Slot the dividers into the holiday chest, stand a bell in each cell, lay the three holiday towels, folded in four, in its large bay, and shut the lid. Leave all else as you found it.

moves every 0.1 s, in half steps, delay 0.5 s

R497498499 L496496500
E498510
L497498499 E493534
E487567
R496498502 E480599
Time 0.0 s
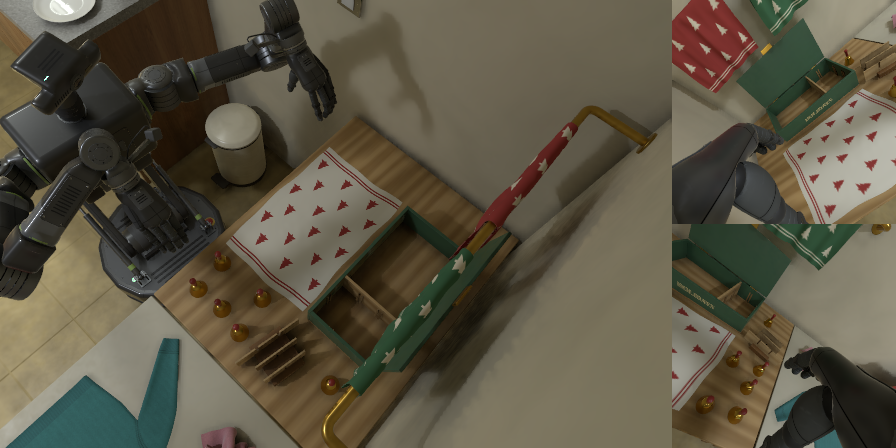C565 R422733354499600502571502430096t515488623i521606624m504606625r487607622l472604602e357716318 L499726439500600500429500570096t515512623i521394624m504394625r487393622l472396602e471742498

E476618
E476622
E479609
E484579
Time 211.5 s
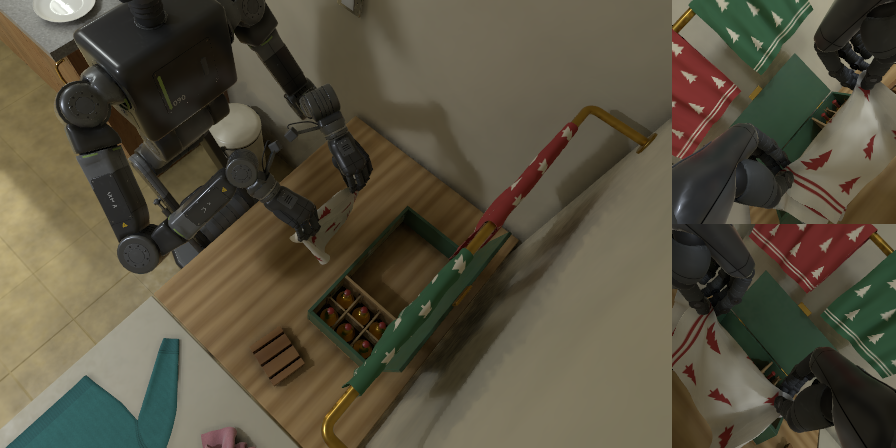C565 R501749361521596482589473462000t515545622i516559626m505557625r487552622l473554609e410745344 L530748392522596481450528582000t516455621i519440625m503445624r487448622l472446609e496765475

B507507500
B518518500
B528529501
B535535501
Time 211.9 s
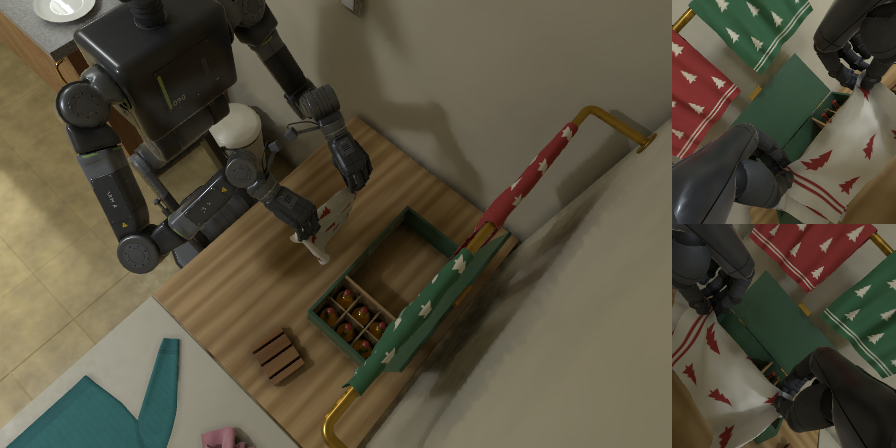C565 R501749361521596482589473462000t515545622i516559626m505557625r487552622l473554609e410745344 L530748392522596481450528582000t516455621i519440625m503445624r487448622l472446609e496765475

B536537501
B533533500
B525525500
B513513500
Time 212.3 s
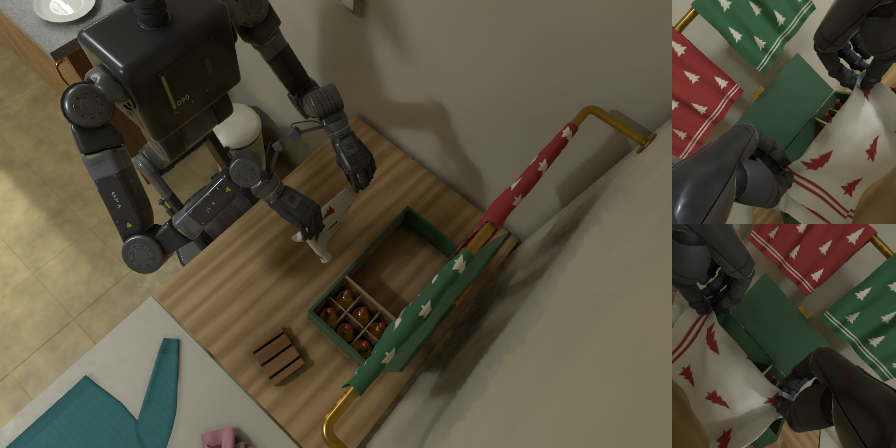C565 R508748362522596482588472462000t515545622i516559626m505557625r487552622l473554609e420745345 L537747393523595481450528582000t516455621i519440625m503445624r487448622l472446609e505765476

hold
hold
L494496501499500498500
hold
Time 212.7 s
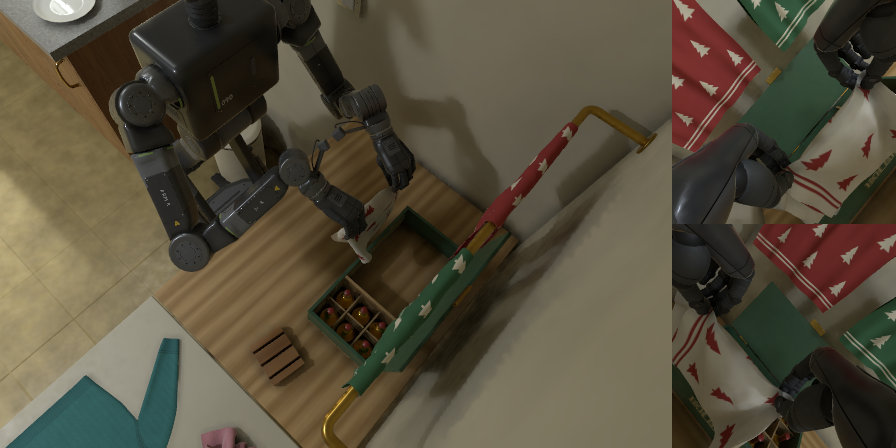C565 R532749364521596482589474463000t515545622i516559626m505557625r487552622l473554609e439745346 L561749395522596481450527582000t516455621i519440625m503445624r487448622l472446609e525765477

hold
L507500501
hold
hold
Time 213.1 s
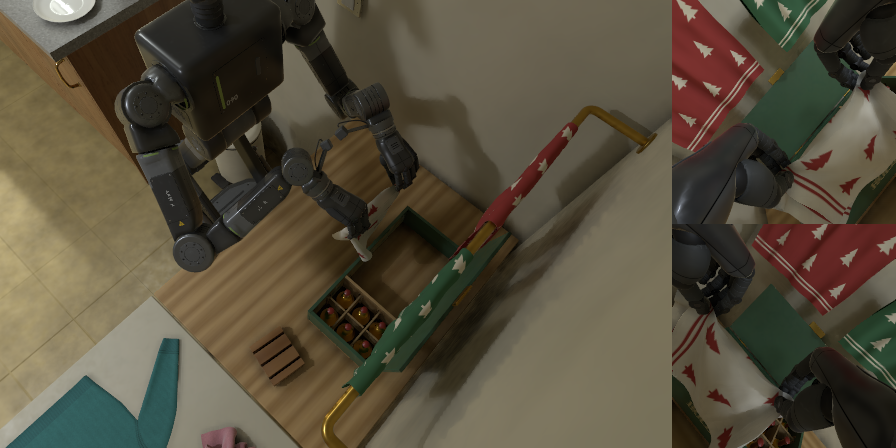C565 R529748364522596482589473462000t515545622i516559626m505557625r487552622l473554609e440745346 L558747395523595481450528582000t516455621i519440625m503445624r487448622l472446609e526765478

hold
hold
hold
hold
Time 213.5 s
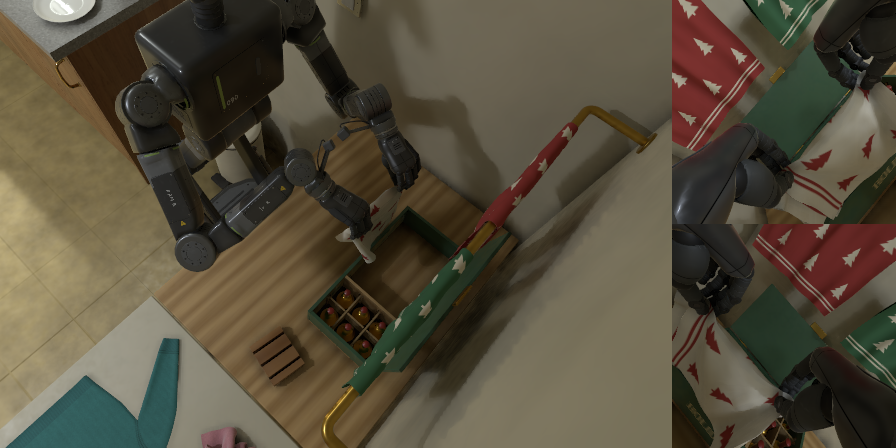C565 R532749364521596482589473462000t515545622i516559626m505557625r487552622l473554609e440745346 L561748395522596481450528582000t516455621i519440625m503445624r487448622l472446609e526765478

hold
hold
hold
hold
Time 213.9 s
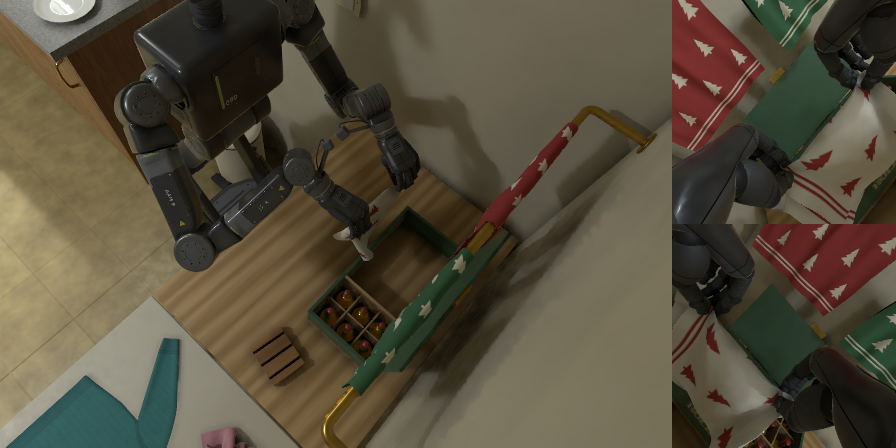C565 R531749364521596482589473462000t515545622i516559626m505557625r487552622l473554609e440745346 L560748395523596481450528582000t516455621i519440625m503445624r487448622l472446609e526765478

hold
hold
hold
hold
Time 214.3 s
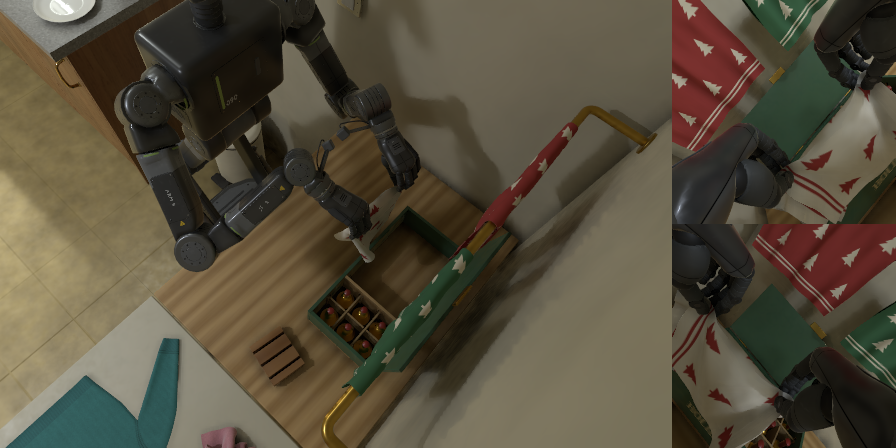C565 R531749364521596482589473462000t515545622i516559626m505557625r487552622l473554609e440745346 L560748395523596481450528582000t516455621i519440625m503445624r487448622l472446609e526765478

hold
hold
hold
hold
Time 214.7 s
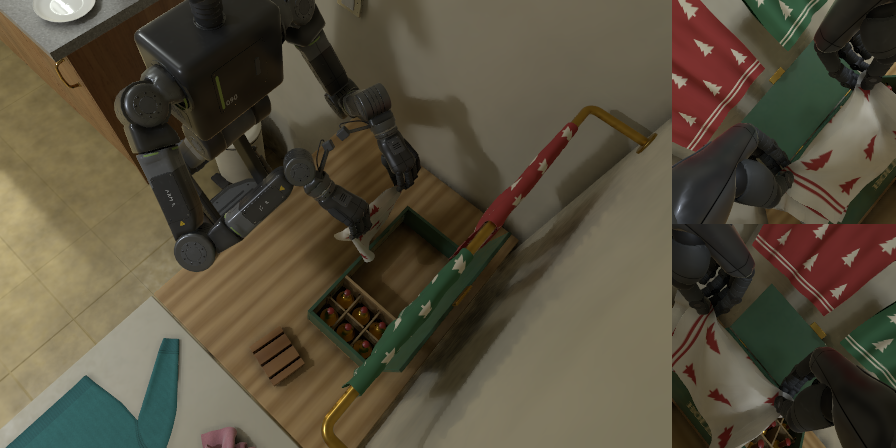C565 R531749364521596482589473462000t515545622i516559626m505557625r487552622l473554609e440745346 L560748395523596481450528582000t516455621i519440625m503445624r487448622l472446609e526765478

hold
hold
R510496493 L510496493
R523496483 L521494484
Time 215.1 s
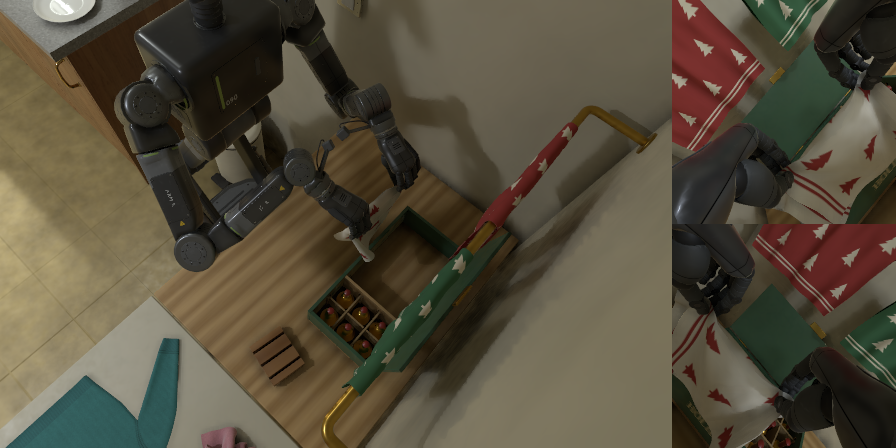C565 R531749364521596482589473462000t515545622i516559626m505557625r487552622l473554609e440745346 L560748395523596481450528582000t516455621i519440625m503445624r487448622l472446609e526765478

R535496476 L531494477
R539496472 L536498474
R535502476 L534504475
R527512483 L528512480
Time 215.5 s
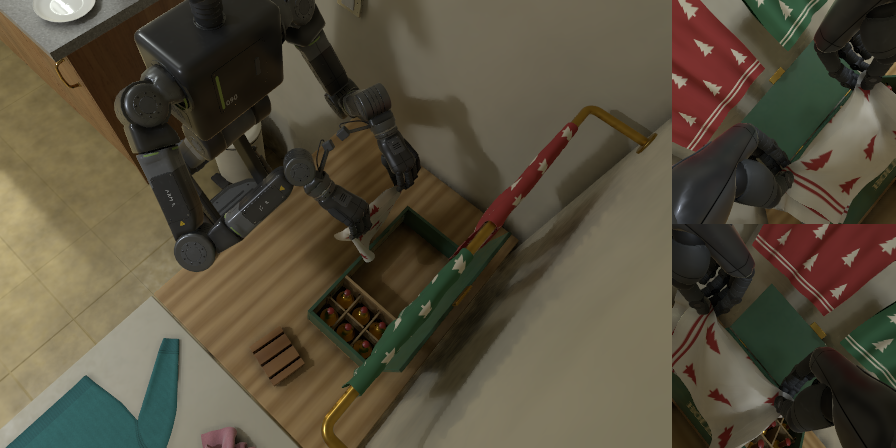C565 R532749363521596482589473462000t515545622i516559626m505557625r487552622l473554609e441745346 L561748394523596481450528582000t516455621i519440625m503445624r487448622l472446609e526765477

R518522488 L518522488
R511532492 L510532493
R501544497 L501542497
R496550502 L496548502
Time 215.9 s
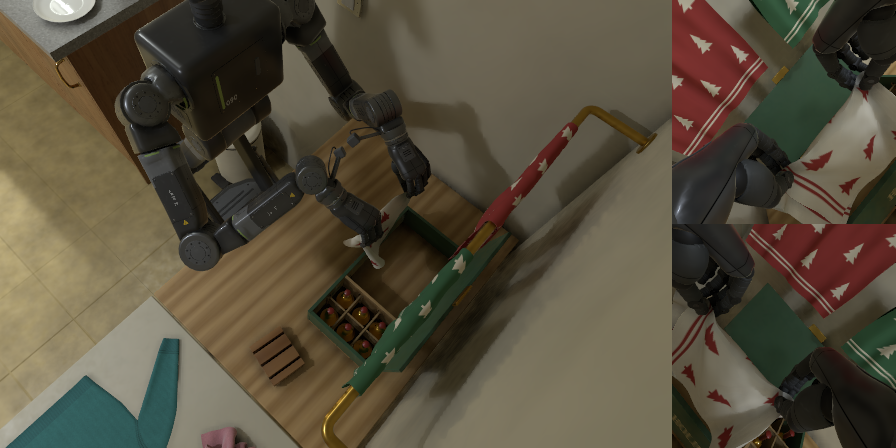C565 R540749358521596482589473462000t515545622i516559626m505557625r487552622l473554609e444743346 L568748389522596481450528582000t516455621i519440625m503445624r487448622l472446609e530762473

R495552503 L495552503
R496554502e483516507 L498552501
R502556499 L504552498
R508552493 L509552495
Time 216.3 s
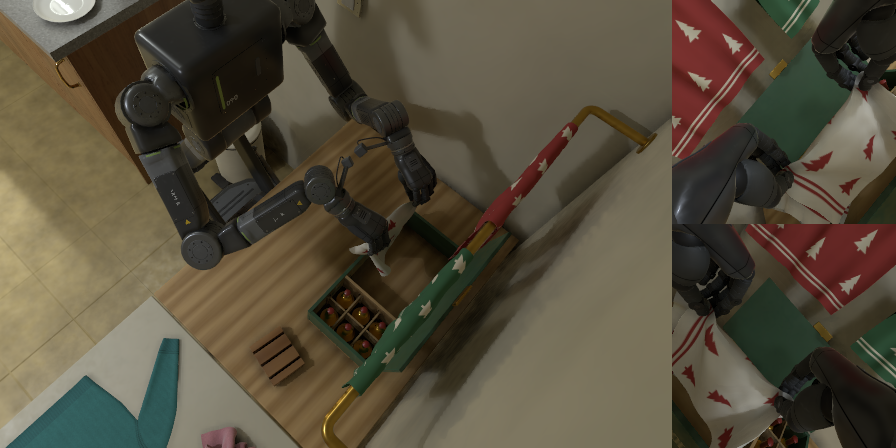C565 R543756356521596482589473463000t515545622i516559626m505557625r487552622l473554609e443745348 L571754387522596481450528582000t516455621i519440625m503445624r487448622l472446609e528763475

R512550489 L513548491
R515548485 L516548487
R520546482 L521546484
R521544480 L524544482
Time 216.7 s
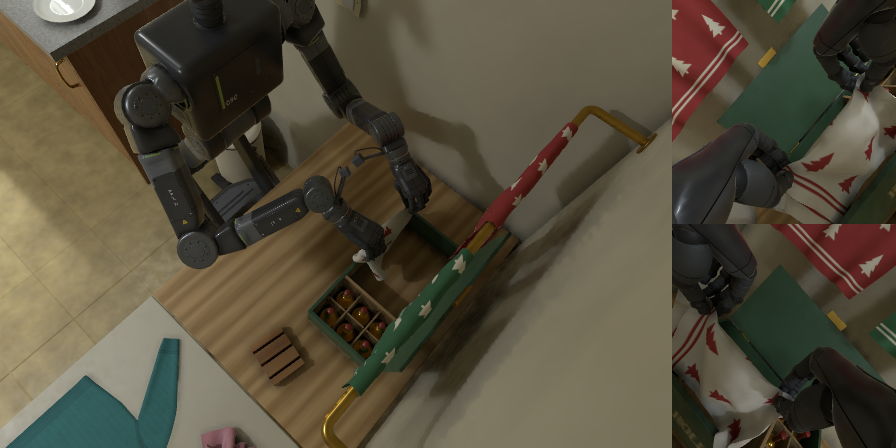C565 R543768356521596482589473462000t515545622i516559626m505557625r487552622l473554609e440749349 L571766387523596481450528582000t516455621i519440625m503445624r487448622l472446609e524767479

R524542478499500498500 L525540479497500499500
R524538478 L525538479
R524534478499500498500 L524536478499500498500e513492491
R523530479498500496500 L520530478498500496500e522486495
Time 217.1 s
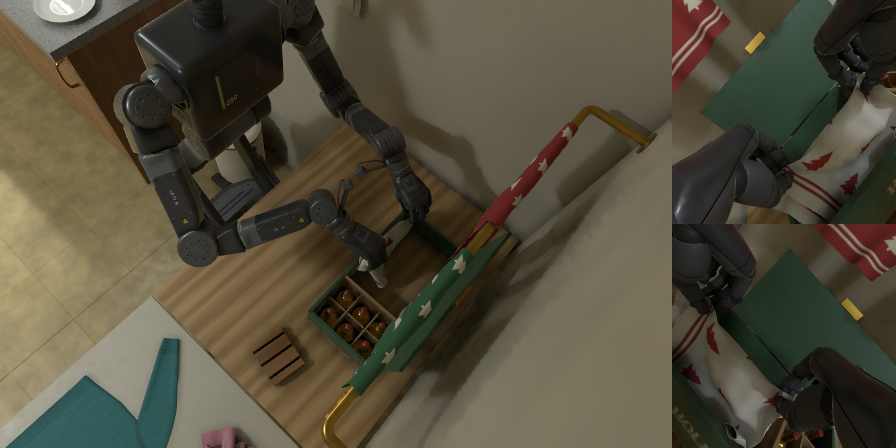C565 R546778353521596482589473462000t515545622i516559626m505557625r487552622l473554609e440752352 L575777384522596481450528582000t516455621i519440625m503445624r487448622l472446609e522767480

R516522484 L516522484e519488497
R510514490 L510516490e509494495
L504506495e503498494
R500500500 Le501500497
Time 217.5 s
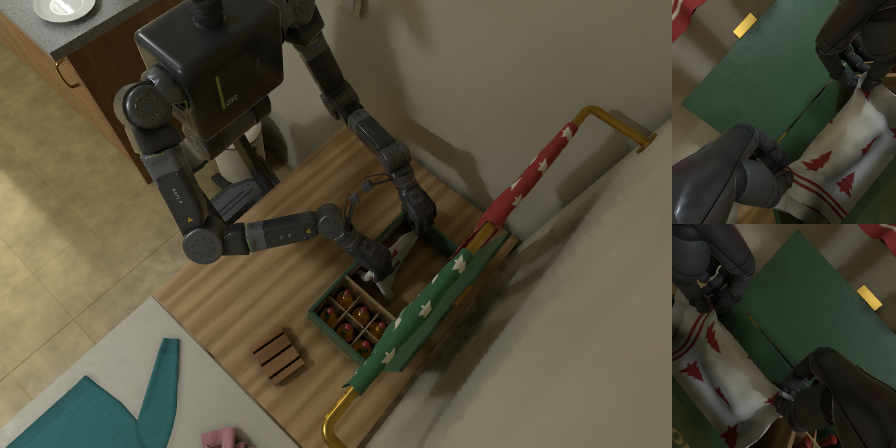C565 R552787348522596482589473463000t515545622i516559626m505557625r487552622l473554609e442752354 L580786379523595480450529582000t516455621i519440625m503445624r487448622l472446609e524766477

hold
L498498501
hold
hold
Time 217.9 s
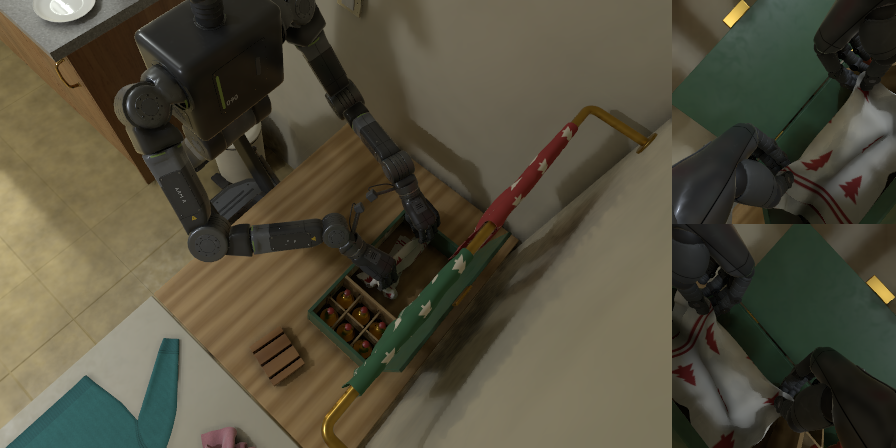C565 R555791345523596481588472463000t515545622i516559626m505557625r487552622l473554609e444752355 L583790376524595480450530582000t516455621i519440625m503445624r487448622l472446609e526765476

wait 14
R501498497 L502498499
R504500495 L507500496
R508500493 L508500493
R510500493497500499500 L508502493
R507500492 L508500493499500498500
R505500493 L508500493
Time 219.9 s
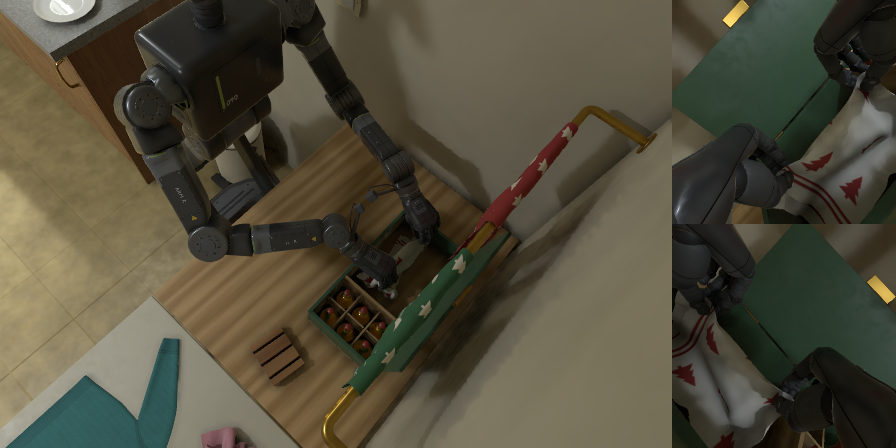C565 R555791345523595481588471463000t515545622i516559626m505557625r487552622l473554609e444752355 L583790376524595480450530582000t516455621i519440625m503445624r487448622l472446609e526765476

R507500492 L506500494
R508500493 L507502496
R508502493 L509500495
R506500494 L509500495
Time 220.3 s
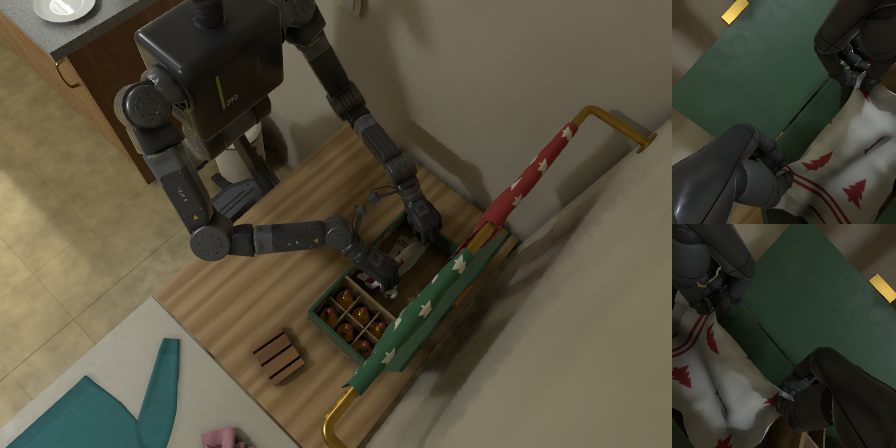C565 R557792343523595480588471463000t515545622i516559626m505557625r487552622l473554609e446752356 L585790375524595480450530582000t516455621i519440625m503445624r487448622l472446609e527764474

R505500493 L508500493
R507500492499502498500 L506502494499500498500
R508500493 L506502494
R506500494 L509500495
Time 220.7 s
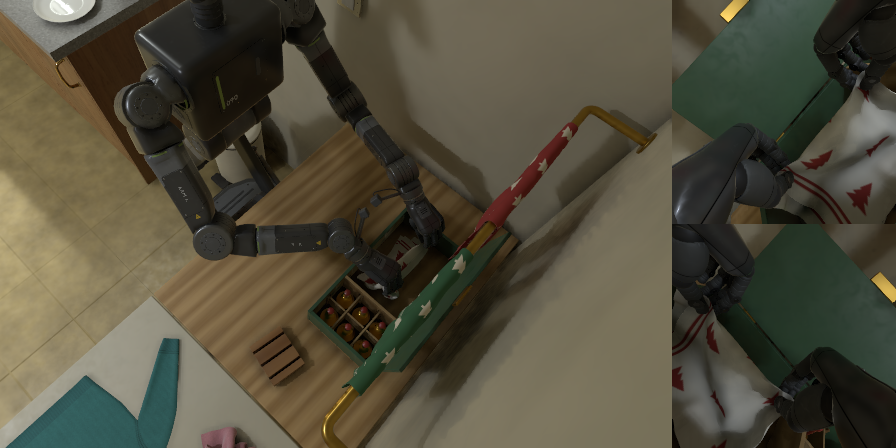C565 R558792342523595480588471463000t515545622i516559626m505557625r487552622l473554609e448751356 L587791373524595479451530581000t516455621i519440625m503445624r487448622l472446609e528763473

R506500494 L509500495
R506502494 L506502494
R506502494 L506502494e512492498
R506502494 L506502494e515490499
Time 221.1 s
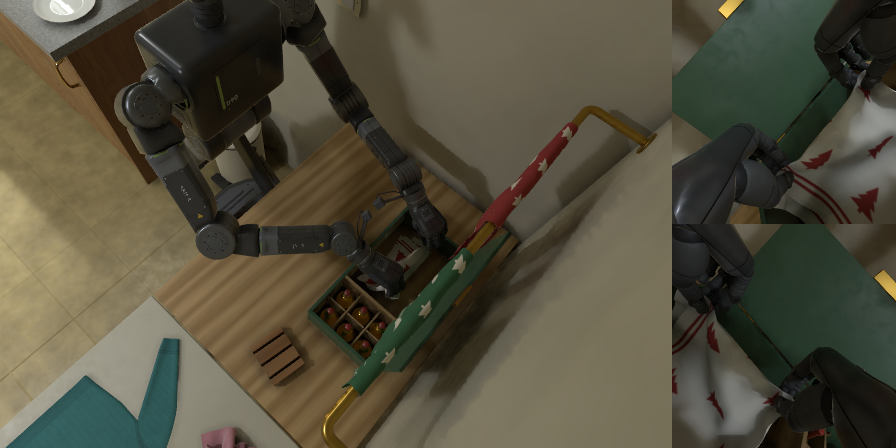C565 R560793340523595480588470463000t515545622i516559626m505557625r487552622l473554609e450750357 L589792372525595479451531581000t516455621i519440625m503445624r487448622l472446609e529762471

R506502494 L509502495e515488499
R506502494499500498500 L506502494497502499500e511490496
R506502494 L506502494e509492495
R503504494 L504504495
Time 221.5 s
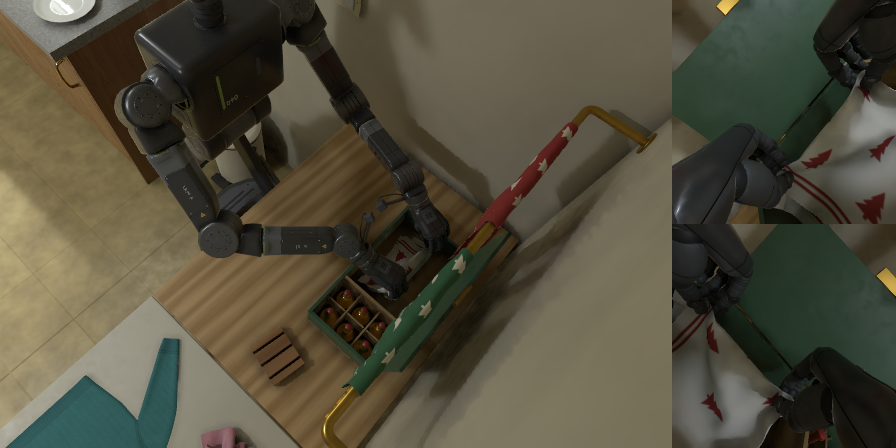C565 R562794339523595480588470462000t515545622i516559626m505557625r487552622l473554609e451750357 L591793370525595479451531581000t516455621i519440625m503445624r487448622l472446609e530761470

R504504495 L504504495
R504504495 L506504494
R506504494 L506504494
R506506494 L504504495
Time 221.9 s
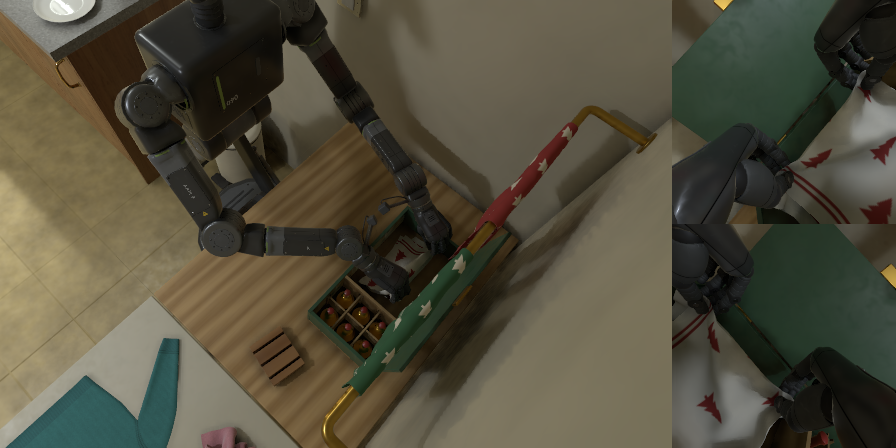C565 R564795338524595479588470463000t515545622i516559626m505557625r487552622l473554609e453749358 L593794369525594478452532581000t516455621i519440625m503445624r487448622l472446609e533759470

R504506495497500499500 L504506495
R503506496 L504506495
R503506496 L504506495
R504504495 L504504495
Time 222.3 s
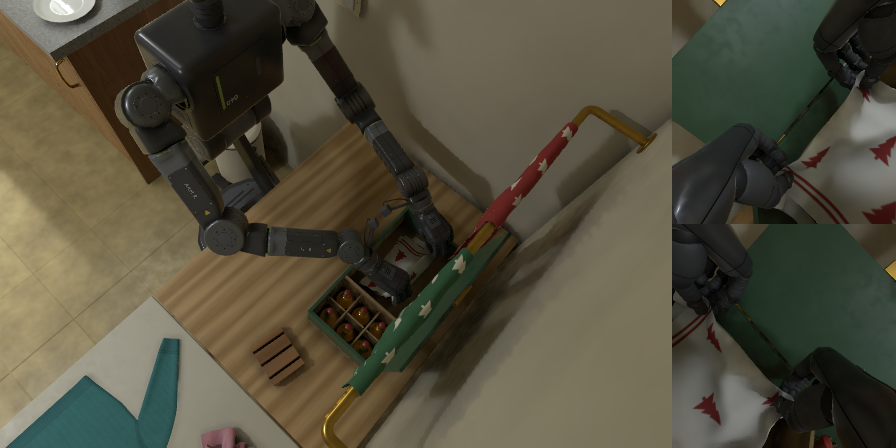C565 R565796336524595479588470463000t515545622i516559626m505557625r487552622l473554609e455748359 L594795368525594478452532581000t516455621i519440625m503445624r487448622l472446609e533758468

R504506495 L504504495499500498500
R503508494 L503506496
R502506495 L501508497
R503506496 L501508497
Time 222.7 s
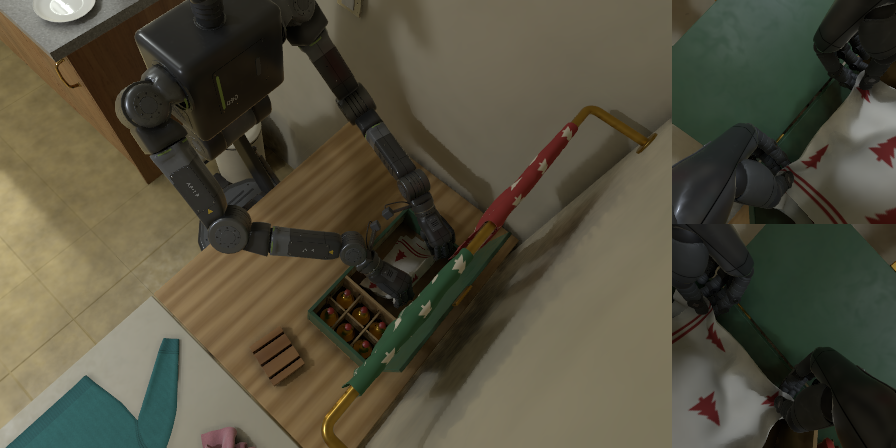C565 R567798335524595478588469463000t515545622i516559626m505557625r487552622l473554609e456748360 L595797366525594478452532581000t516455621i519440625m503445624r487448622l472446609e534757466

R503508496 L501508497
R503508496 L503508496
R501508497 L504508498
R501508497 L502506499
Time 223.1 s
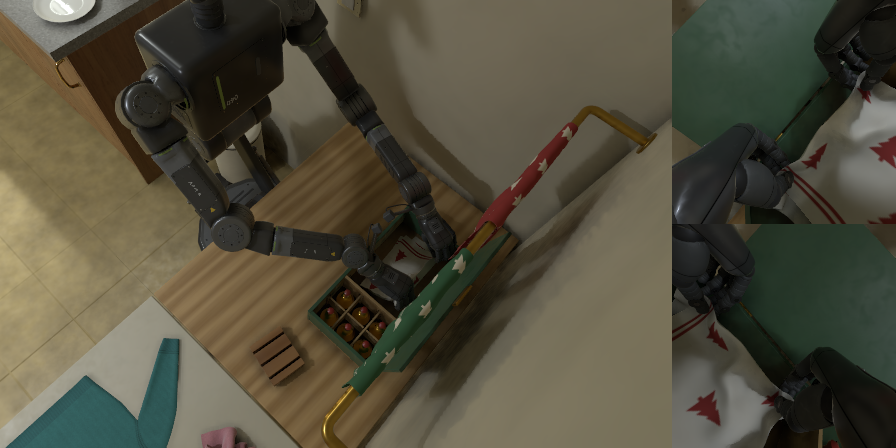C565 R568800334524595478588469463000t515545622i516559626m505557625r487552622l473554609e458747361 L597798365525594477452533581000t516455621i519440625m503445624r487448622l472446609e534756465

R499508498 L500506500
R499508498 L500508500
R500510500 L500510500
R501510497 L502508499
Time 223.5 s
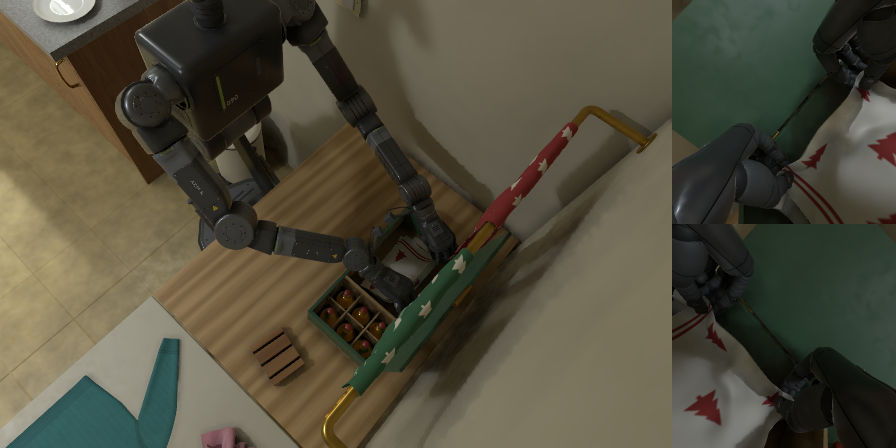C565 R569802333524595478588469463000t515545622i516559626m505557625r487552622l473554609e460747362 L597801364525594477452533581000t516455621i519440625m503445624r487448622l472446609e534756463

R499508498 L502508499
R499508498 L500508500
R497510499 L498510501
R499508498 L498508501
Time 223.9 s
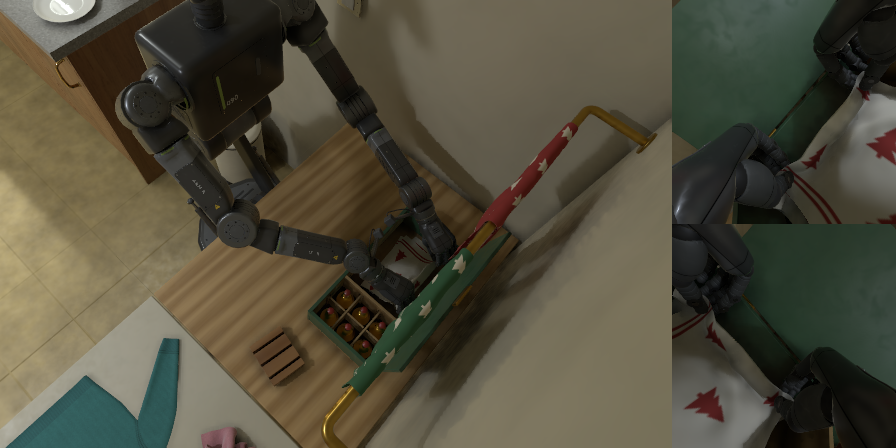C565 R569804333524595478588469463000t515545622i516559626m505557625r487552622l473554609e461746363 L598803364525594477452532581000t516455621i519440625m503445624r487448622l472446609e534755462

R499508498 L499508498
R499508498 L499510498
R498506501
R498500501
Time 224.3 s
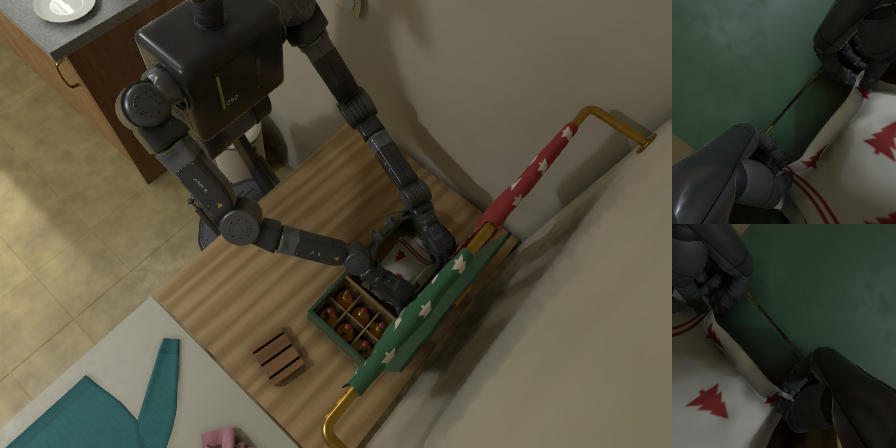C565 R570807332524595478588469463000t515545622i516559626m505557625r487552622l473554609e463746365 L598805364525594477452532581000t516455621i519440625m503445624r487448622l472446609e534755461

hold
L499498503
hold
L498498501
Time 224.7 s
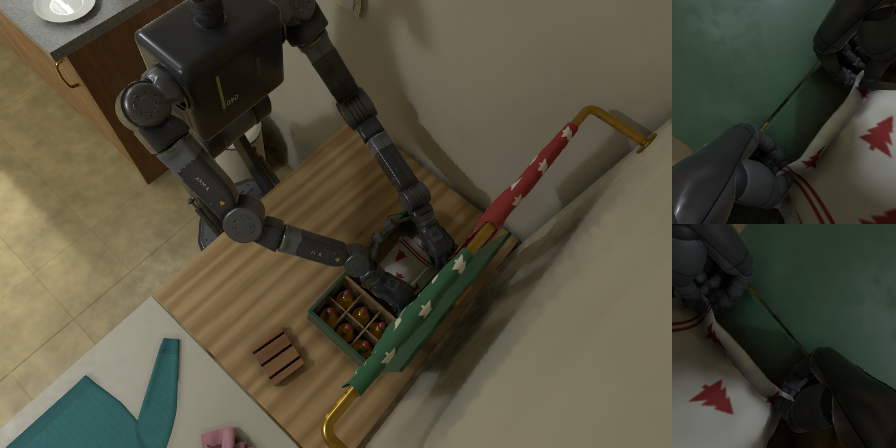C565 R570809332524595478588469463000t515545622i516559626m505557625r487552622l473554609e465745366 L598808363525594477452532581000t516455621i519440625m503445624r487448622l472446609e534754460

hold
hold
hold
hold
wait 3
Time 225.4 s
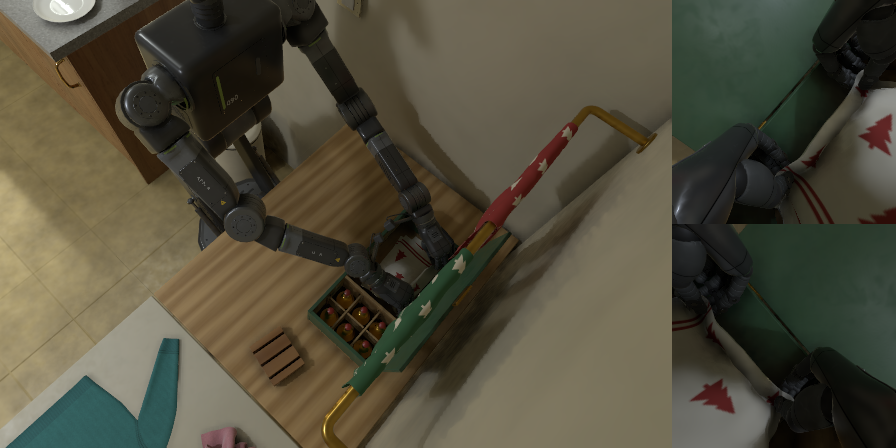C565 R570809332524595478588469463000t515545622i516559626m505557625r487552622l473554609e465745366 L599808363525594477452533581000t516455621i519440625m503445624r487448622l472446609e534754460

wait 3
R495496503501500497500t504524487i503480492m500491496r500501500 L498496501500498500500t503477488i501519493m501506497
R491496505t502512495i504486495m500495498r500503500l500503501 L496496502t501489495i501513496m501503499r500497500l500497500
R489494506t500492501i504500499m500504500r501508499l499507500 L495494503t499509501i501499499m501493500r500492499l500490500
R490492507t499490502m500502500r500507500l500507500 L493492504t498511503i500500499m500496501r500493500l500493500
R493488508t498483503i501507500m500508500r500509500l499510500 L493488504t498517503i500493500m500490501r500491500l500491500
R494486506t499485502i501509500m500507500r500509500l500509500e492498486 L495486503t499515502i500492501r500491500l500493500
R497484504t500492501i501507501r500507500e495496487 L496486502t500508500r500493500
R498486501500498500500i500502500e498496492 L497486499t500502500i500498500
Re499498498
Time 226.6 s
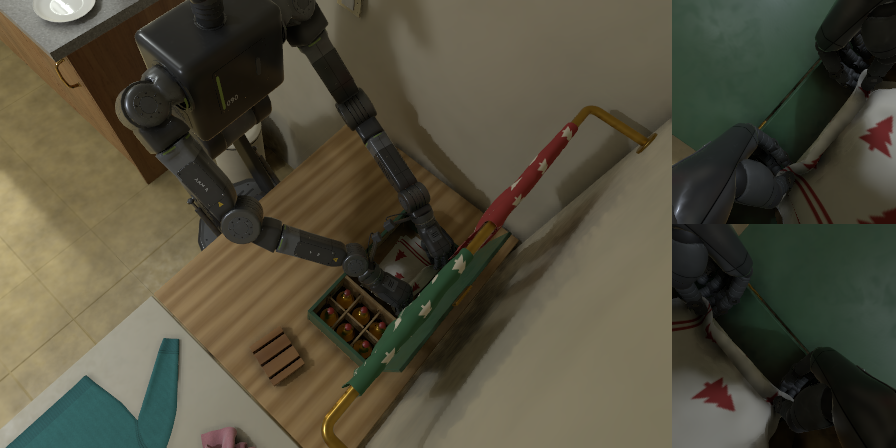C565 R569809333525594479587468463002t516542622i520558625m504559625r487557621l472558609e462747365 L598808364525594478451532581002t516458622i521441625m504442624r487443621l472440609e533755460

R498494501
hold
hold
hold
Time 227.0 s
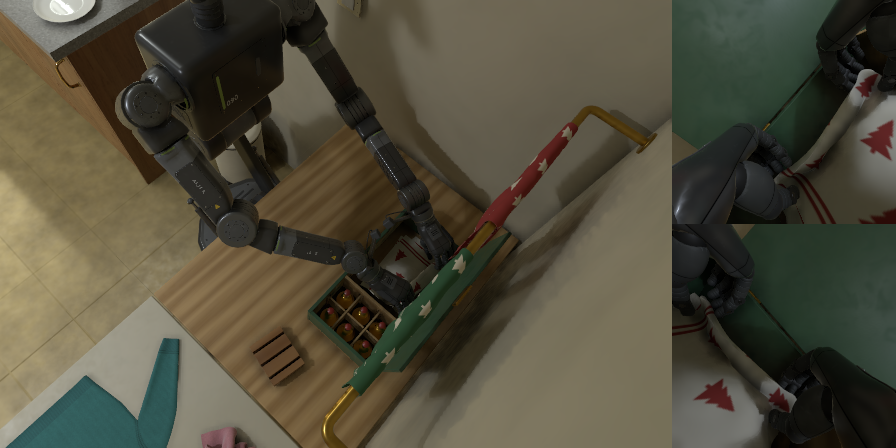C565 R568806333525594478587468463025t515527625i521567625m504566625r487566621l472568609e460748363 L598806364525594478451532581025t515474624i521433626m504434626r487434622l472432609e533756462

hold
R496496502 L497496499
hold
R498496501
L496496502
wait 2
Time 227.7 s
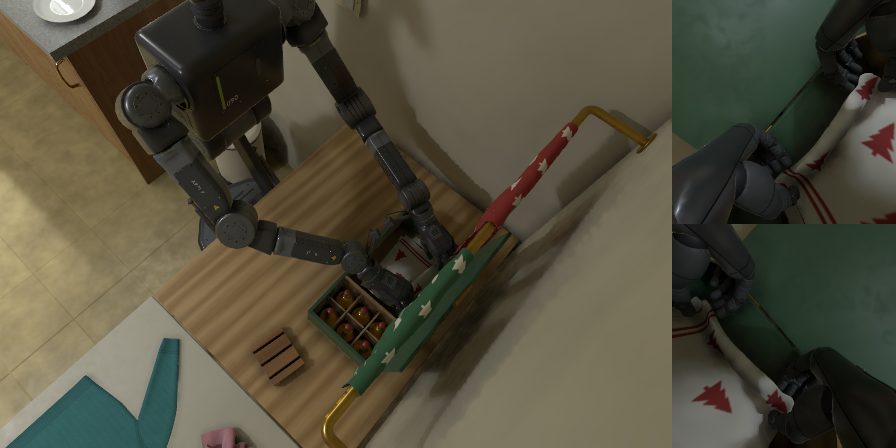C565 R568806334525594479588468464025t515527625i521566625m504567625r487567621l472568609e460748363 L598805364525594478451532581024t515473625i521434625m504434626r487433622l472432609e533756461

hold
R497480499 L498480501501500497500
R496462497 L497462504
R492444502501502502500 L491446509502500499500
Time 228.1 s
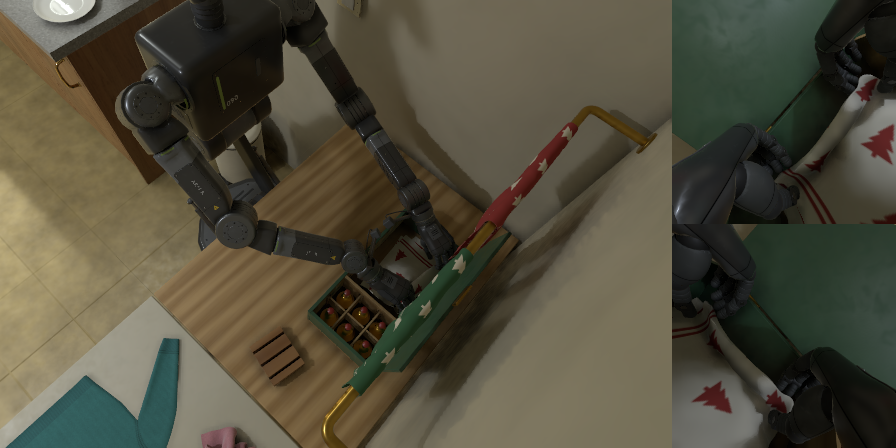C565 R568806334525594479588468464025t515527625i521566625m504567625r487567621l472568609e460748363 L597805364525594478451532581024t515473625i521434625m504434626r487433622l472432609e533756462

R484436509t500499500i500502500m500502500r500502500l500502500 L484436516502500504500t500502500i500498500m500498500r500498500l500498500
R479434516502500504500 L479432520502500504500
R476440518503500505500t500498500i500502500r500502500l500503500e479488470 L475436521504500503500l500498500
R469442523505500504500t500498500i500502500m500501500r500502500 L469442526505500504500t500502500i500498500m500498500r500498500l500498500
R461450528505500504500t500498500i500502500m500502500r500502500l500502500 L463448532506500506500t500502500r500498500l500498500
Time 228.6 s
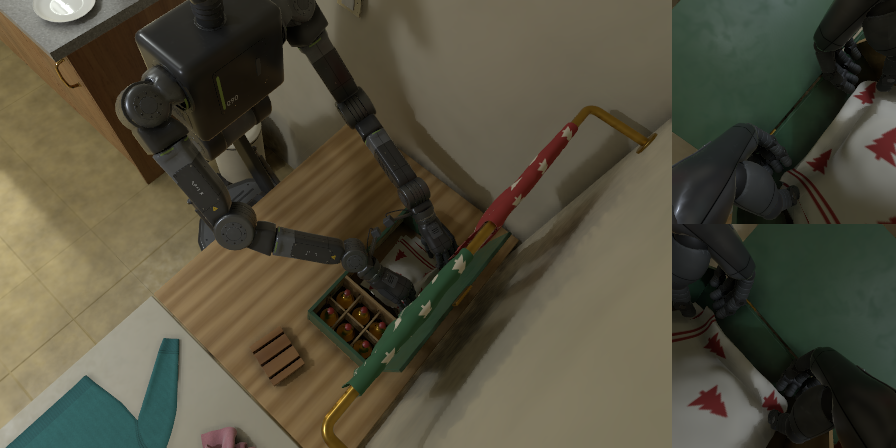C565 R568801333525594479588468463025t515527625i521566625m504567625r487567621l472568609e458747360 L597800364526594478451533581024t515473625i521434625m504434626r487433622l472432609e533757464

R455456534506500506500 L459454538506500506500
R452456537t500498500i500501500r500501500l500502500 L453454539505500504500t500502500i500499500m500499500r500499500l501498500
R449458539505500504500i500501500 L450460541505500504500
R445462541506500506500i500501500m500501500r500501500 L450462541503500505500i500499500m500499500r500499500
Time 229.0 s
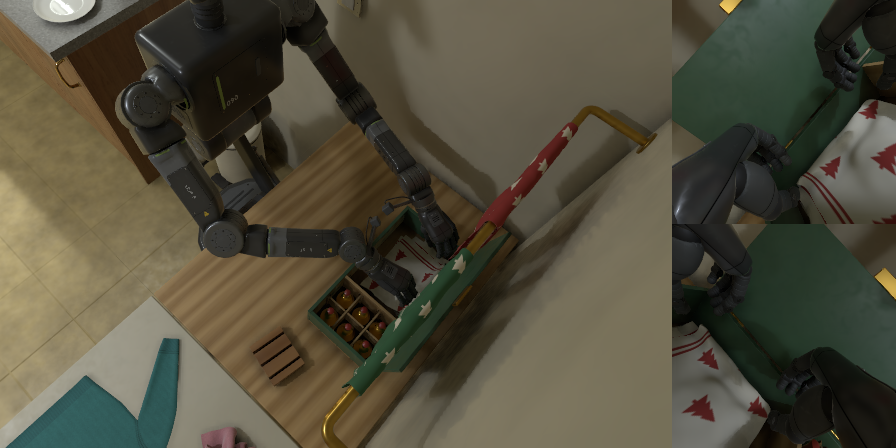C565 R564788337523595480588471462028t515526625i521568625m504568625r487569622l472571609e452746354 L593787369525595480451530582028t515474625i521432625m504432626r487431622l472430609e534758469

R448464542506500506500 L450464538504500507500i500499500l500499500
R451466540504500507500t500499500i500501500m500501500r500501500e482498487 L450464538506500506500t501501500i500499500m500499500r500499500
R455470538504500507500e484496488 L454466536505500504500i500499500r500499500
R460472535503500505500 L457470535505500504500
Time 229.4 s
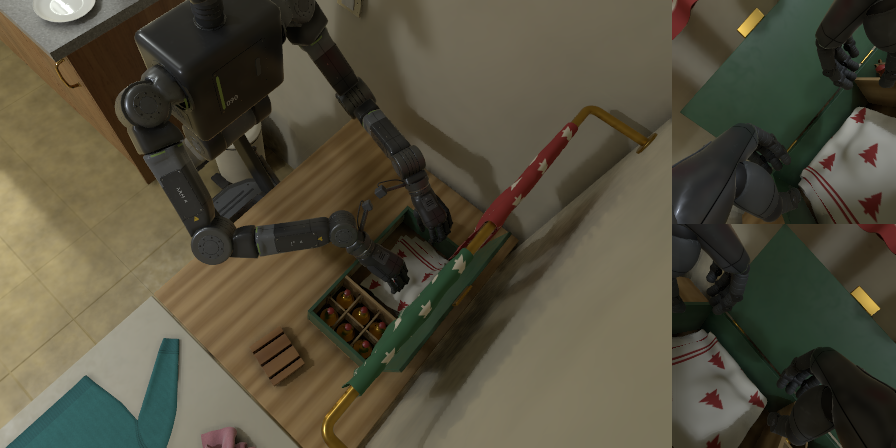C565 R555779344520596483589475462032t515524625i521570625m504570625r487571622l472573609e445747350 L584777377521596483450526582031t515477624i521430625m504430626r487429622l472427609e533760476

R468478529504500503500 L467476527
R478484519 L477484517502500504500
R487492509501500502500 L487492509
R496496505
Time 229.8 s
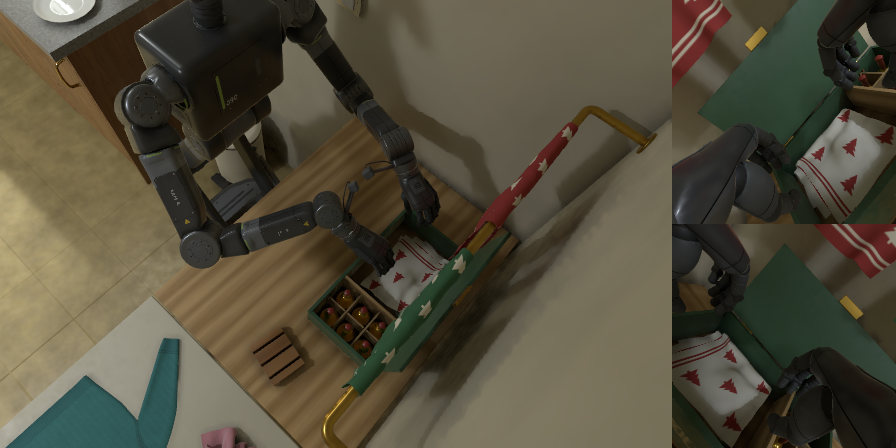C565 R544772353516598486590480461034t515523625i521571625m504571625r487572622l472573609e441747348 L574770385518597486449522583033t515477624i521429625m504429626r487428622l473426609e532762482

hold
hold
hold
Le493504492
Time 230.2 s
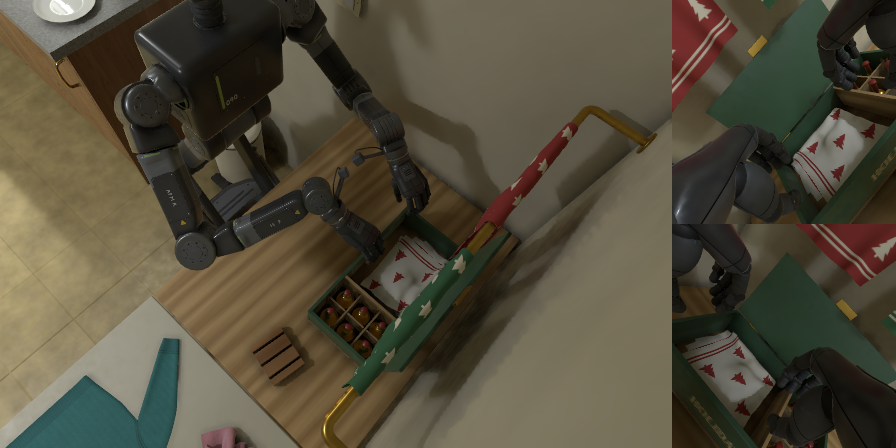C565 R538768358515598488590482460034t515522625i521571625m504571625r487572622l472573609e439748348 L568766390516598487448519583034t515478624i521429625m504429626r487428622l473426609e531762484

Le472516479
Le453524464
Le445524457
Le444522455
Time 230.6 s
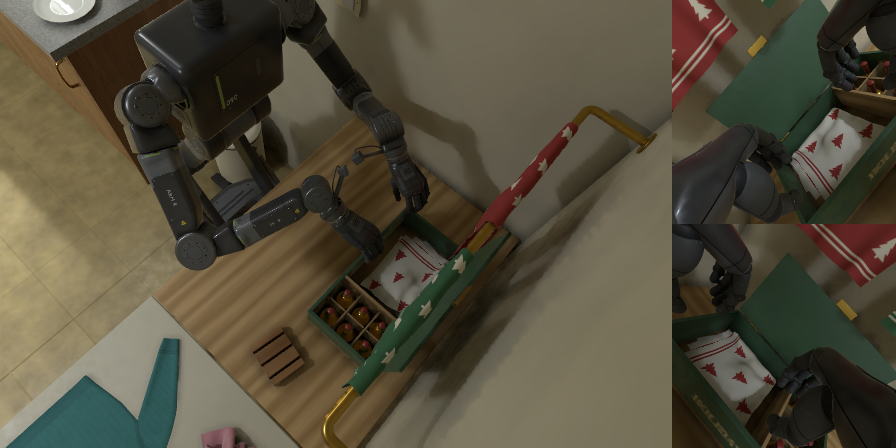C565 R538768358514598488590482460034t515522625i521571625m504571625r487572622l472573609e440748348 L568766390515598487448519583034t515478624i521429625m504429626r487428622l473426609e532762484

Le454516461
hold
hold
hold
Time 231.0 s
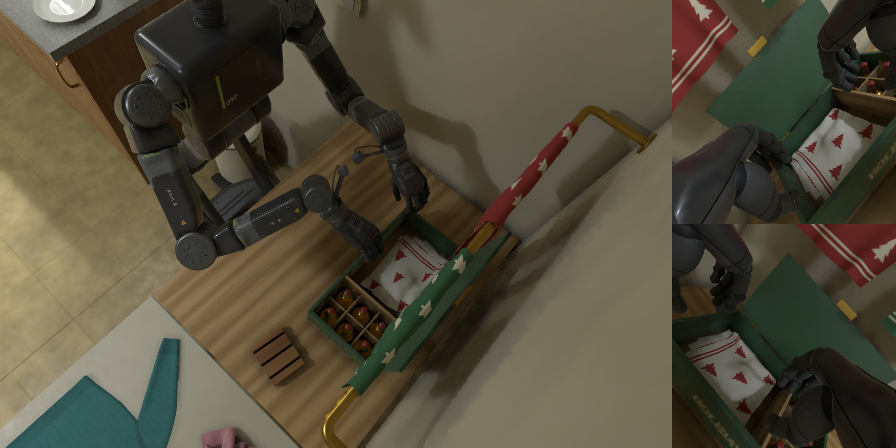C565 R538768358514598488590482460034t515522625i521571625m504571625r487572622l472573609e440747348 L568766390515598487448519583034t515478624i521429625m504429626r487428622l473426609e523767478

R504476500499500498500t500499500i500501500m500501500r500501500l500501500 L505476502498498496500t500501500i500499500m500499500r500499500l500499500e520492503
R508454498497502495500t500498500i500502500m500502500r500502500l500502500 L511452503495498496500t500502500i500498500m500498500l500498500e544482510
R512430498495502491500 L518430504493498492500r500499500e566470517
R517420498493504490500t501498500m500502500r500502500l501502500 L524422503491496491500m500498500r500498500l500498500e560466506
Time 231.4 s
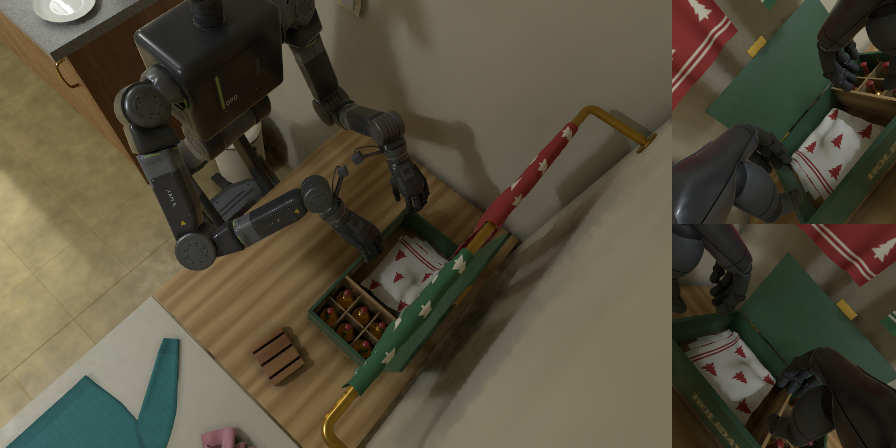C565 R538768358514598488590482460034t515522625i521571625m504571625r487572622l472573609e440748348 L568766390515598487448519583034t515478624i521429625m504429626r487428622l473426609e517769473

R520410498492504489500i500501500 L526414502491496491500t500501500i500499500
R519410497492504489500t500498500i500501500l500502500 L526412502491496491500t500502500i500499500l500498500
R518410495492504489500i500501500m500501500r500501500 L526410502491496491500i500499500m500499500r500499500l500499500
R519410494494504489500t500498500i500502500m500501500r500501500l500502500e537460493 L524408503491496491500t500502500i500498500m500498500r500499500l500498500
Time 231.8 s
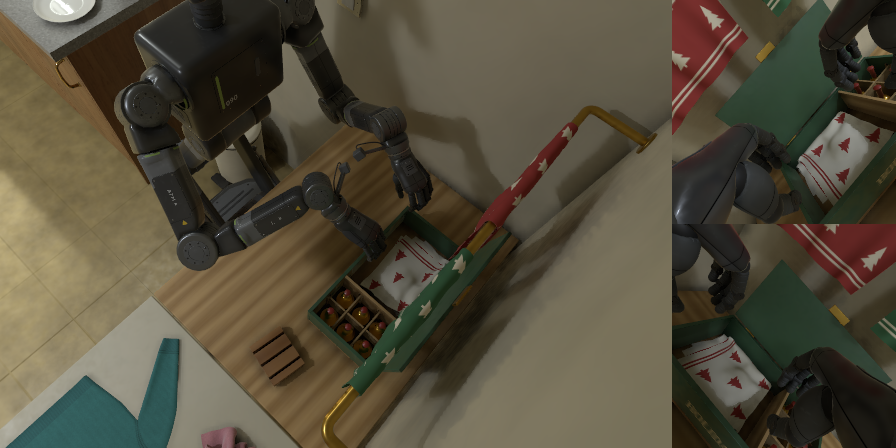C565 R540760357517598486589479460037t514521625i521573625m504573625r487573622l472575609e442745347 L570758390519597485448523582037t515479624i521427625m504427626r487427622l473425609e525765475

R519410494494504489500m500501500e535456493 L524408503491496491500l500499500
R518412495492504489500m500502500r500502500 L524410503490496490500r500498500l500498500
R516410496492504489500t500499500i500501500l500501500 L526410502490496490500t500501500i500499500l500499500
R515410494494504489500t500498500i500501500l500502500 L526412502491496491500t500502500i500499500m500499500l500499500
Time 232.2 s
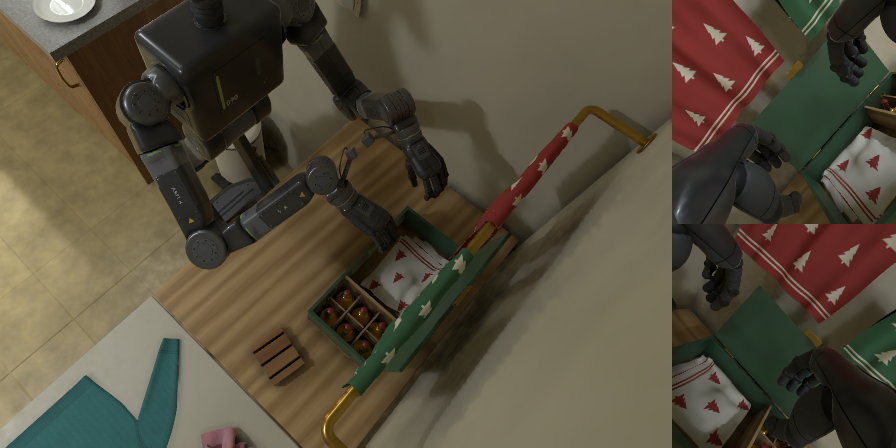C565 R545741356524595480586469459040t515519625i521574625m504574625r487575622l472577609e450739346 L577740390525595479447531579040t515481624i521426625m504426626r487425622l473423609e534759471

R517408493494504489500m500501500 L527410504492496493500l500499500
R518410490494504489500i500501500m500501500r500501500 L525410505492496493500i500499500m500499500r500499500
R517410493495504491500 L523410505492498493500i500499500l500499500
R513416495496504493500e528446501 L521416505493498495500
